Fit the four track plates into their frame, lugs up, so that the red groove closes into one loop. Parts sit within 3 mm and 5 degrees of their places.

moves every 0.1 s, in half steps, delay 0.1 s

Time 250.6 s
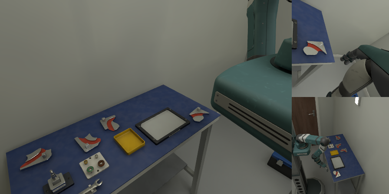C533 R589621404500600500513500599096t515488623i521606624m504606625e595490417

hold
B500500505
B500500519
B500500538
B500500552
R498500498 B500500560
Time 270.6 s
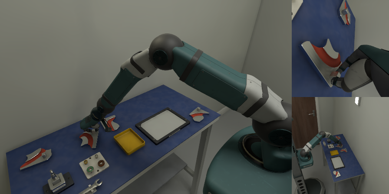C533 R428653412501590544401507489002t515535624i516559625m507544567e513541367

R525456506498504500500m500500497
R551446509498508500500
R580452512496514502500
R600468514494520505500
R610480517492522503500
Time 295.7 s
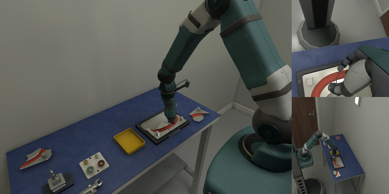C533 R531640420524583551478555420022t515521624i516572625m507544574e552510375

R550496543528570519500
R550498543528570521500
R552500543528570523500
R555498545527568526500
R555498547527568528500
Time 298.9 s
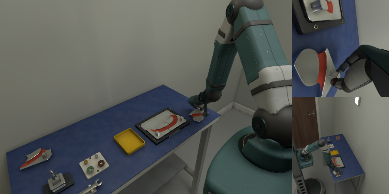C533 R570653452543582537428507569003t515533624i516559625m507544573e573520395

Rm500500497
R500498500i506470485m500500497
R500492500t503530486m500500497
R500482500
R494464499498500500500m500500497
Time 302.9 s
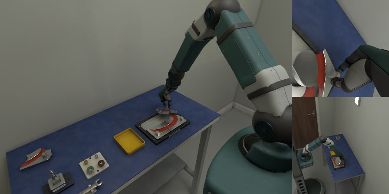C533 R526649454525596491438523575003t516534624i516558625m507545562e556521391

R499510488519500510500
R499512488515500509500
R497512492513500507500
R499510494
hold
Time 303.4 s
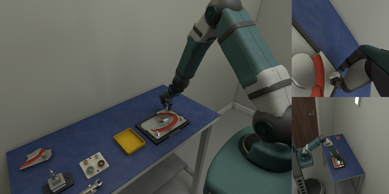C533 R526651451518598507436506577003t516533624i516558625m507545562e555520390

hold
R500506500t502524491i504477490
Rt500508498i501492498
Rt500499500i500501500
Rt500497500i500503500
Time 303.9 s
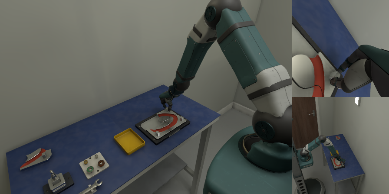C533 R525651451517598508436505577004t516533624i516558625m507545562e555520390

Rt500496500i500505500
Rt499489500i500513500m500499505
R498500498i499513500m500499504
Rt499494500i499512500m499499508
Ri500503500m499499507
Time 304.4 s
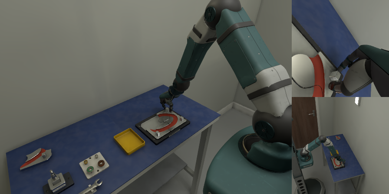C533 R525652451517598508437505577020t516522624i516570625m507544566e555520390

Ri500499500m500500506
R500498500
R500486500t500501500m500500502
R496472498i500499500
R472462485500500504500
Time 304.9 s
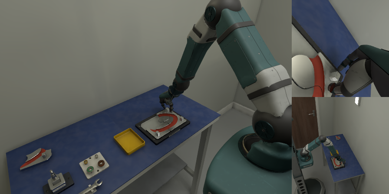C533 R525651451517598508436505577022t515521624i515573625m507543574e555519389

R443458469499500510500
R417468458497500514500
R403482449494502517500
R396490446494502519500
R394492444494502519500
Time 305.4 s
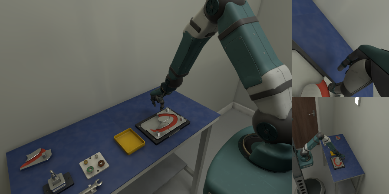C533 R509642443507600505436501577021t515521624i515573625m506543574e551514381

R394494444492502519500
R392494444490502519500
R392494444490502519500
R392496442490502519500
R392496442490502519500
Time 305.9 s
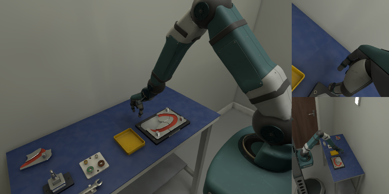C533 R480640428490600497438496579021t515521624i515572625m506543574e540516374

R392496442488502517500
R394498444486504517500
R394498444486504517500
R394500444486504517500
R394500444486506517500
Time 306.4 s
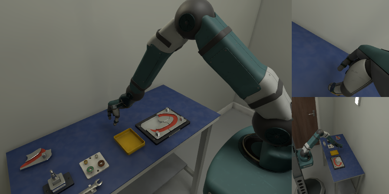C533 R451639413475596486441496581021t515521624i515572625m506543574e529521369

R394502444483506516500
R396502446483506516500
R396502446483506516500
R396504446483506516500
R396506446481508514500
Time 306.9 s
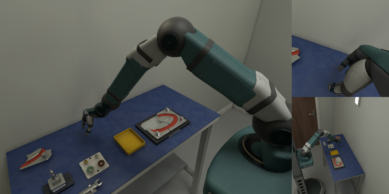C533 R425639399462589475445500584021t515521624i515572625m506543574e517531363

R396508448481508514500
R396508448481508514500
R401512449481508514500
R413518456483508512500
R430522467485506510500
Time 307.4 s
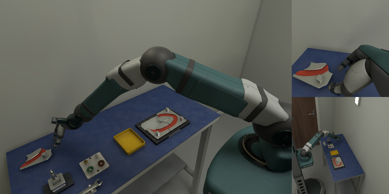C533 R393641382449577462451510587021t515521624i515572625m506543574e505548357

R460522482493504507500
R488518497
R500510502
hold
hold
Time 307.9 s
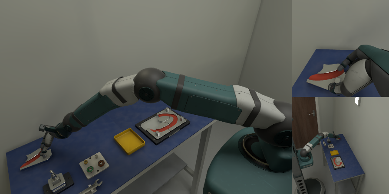C533 R384646377444572459453514587021t515521624i515572625m506543574e501560355

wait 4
R500500502
hold
hold
hold
R500512500498502502500t500505500i500495500
R500526498
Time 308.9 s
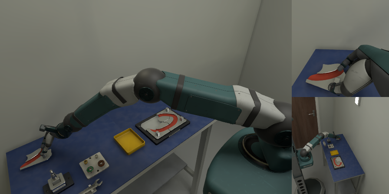C533 R384646377444572459453514587021t515521624i515572625m506543574e501560355

R500532498498502502500t500505500i500495500
R500528498t500504500i500495500
R500520500t500504500i500495500
R500510500t500504500i500495500
Rt499504500i500495500
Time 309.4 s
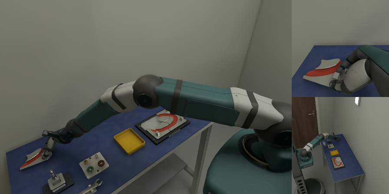C533 R383653377443571459454514588011t516529624i516565626m506543574e500565355

Rt499504500i500495500
Rt500504500i501494500
Rt500501500i500498500
Rt501512496i502487495m500500499
Rt503524490i504476489m500500497
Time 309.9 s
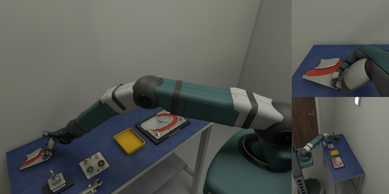C533 R383653377443571459454514588005t515532625i516560626m506543574e500566355

Rt504532485i506469484
Rt504531486m500500497
R500496500i504469484m500500497
R500492500m500500497
R500470500m500500497
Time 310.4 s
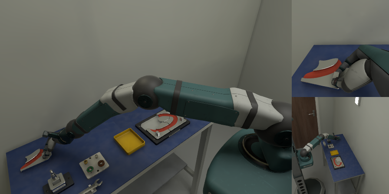C533 R383653377443571459454514588002t514534624i516559625m506543570e500566355

R509446505502498498500
R541430524513490487500t506530486m500500497
R577424545524480474500
R600432557529472465500m500500497
R608448558530466459500
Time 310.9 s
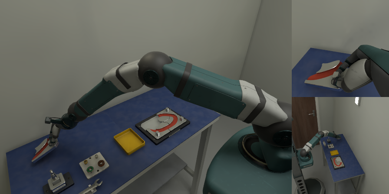C533 R395638384456582463448510585002t515535624i516559625m506544566e505549357

R610460560528462457500
R611466562524460457500m500501498
R613470563520458456500
R615474563516456456500
R615478563512456459500
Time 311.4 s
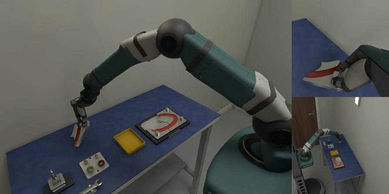C533 R426629401502597478425517564002t516535624i516559626m507545563e517531363

R615482565508454459500
R617486565504450459500
R619490565498450460500
R621496565492450463500
R621498563489448467500
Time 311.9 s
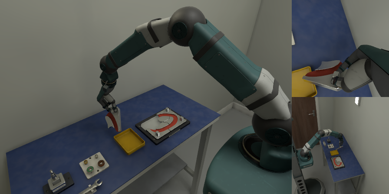C533 R459626418543590493415543529002t516535624i516559626m507545563e526525371

R625502562485448469500
R626506560479448472500
R626510560474450476500t503529487
R626512558470450481500
R628514556466452485500
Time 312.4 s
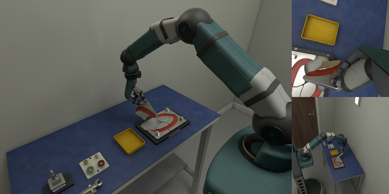C533 R494627435564576505426564481002t516535624i516559626m507545563e534528382

R630514554463454490500
R630514554459456496500
R630516552458458502500
R629522550457462508500
R625528548457466512500
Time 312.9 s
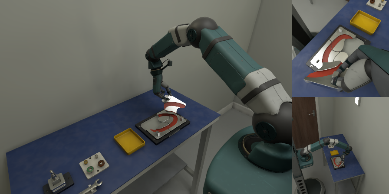C533 R530631451564577506446550432002t516535624i516559626m507545563e545536398

R611548543459472516500
R588570536467478515500
R537576529481488510500
R492570525494494503500
R475552516500496500500
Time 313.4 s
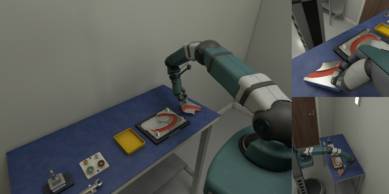C533 R552646461554584495457523413002t516535624i516559626m507545563e557558412

R481534510
R492518505
hold
hold
hold
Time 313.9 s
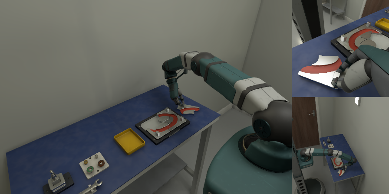C533 R549653463554584496458523412003t514534624i516558625m507545563e555570414

R498502500t503516495i503484494
Rt500501500i500500501
Rt500498500i499502500
Rt500497499i499504499
Rt501491499i499510499m500500502
Rt502488499i500514499m500499507
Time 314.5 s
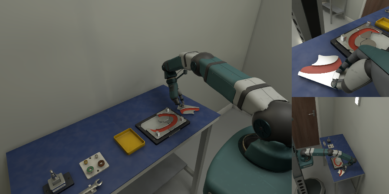C533 R549653463554584496458523412007t513531625i515561626m507545563e555571414

Rt502492500i500509500m500499505
Rm500499507
Ri500502501m500500506
R500500500t500501501
R500492500
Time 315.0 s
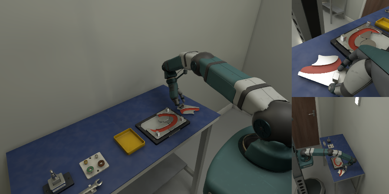C533 R549653463554584496458523412022t515520624i515572625m507543570e555570414

R500478500
R500464500509512493500
R498458500525534484500i500499500
R498464500540556476500
R498478502548574475500
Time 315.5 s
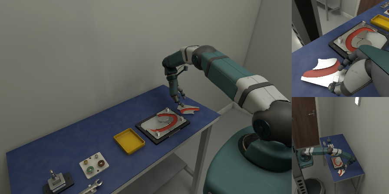C533 R549646464558581497450533420022t515521625i515573626m507544574e556561413

R502490504550584479500
R505494506549590485500
R507494505547592491500
R507494505544594498500
R507496505543594504500
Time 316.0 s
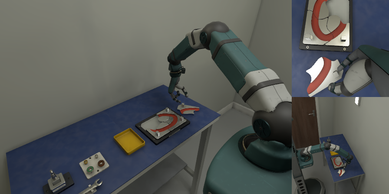C533 R549643464564574481424565497022t515521625i515572626m507544574e559539406

R508496503541596510500
R508496501540596516500
R510496499536594523500
R510498497535592529500
R510498497536592535500
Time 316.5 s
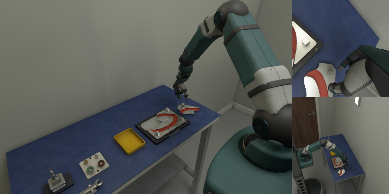C533 R550642464528590467454543578022t515521625i515572626m507544574e566524397

R512500495534590541500
R511502491533586547500
R511504491531578551500
R509508493529568549500
R508514495520548538500
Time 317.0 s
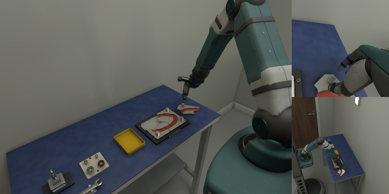C533 R550643463471596496521510597022t515521625i515572626m507544574e571516390

R504518498510522519500
R500514500
R500508500
hold
hold
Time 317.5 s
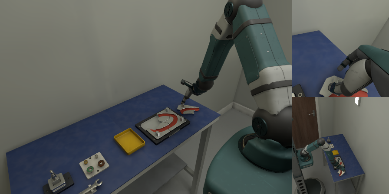C533 R550646463456589513540507591022t515521625i515572626m507544574e571518393

R502514502498496496500t500506500i500495500
R502526502497494494500
R500532504498496496500t500506500i500494500
R500530502500496496500t500506500i500494500
R500520500500498498500t500505500i500494500
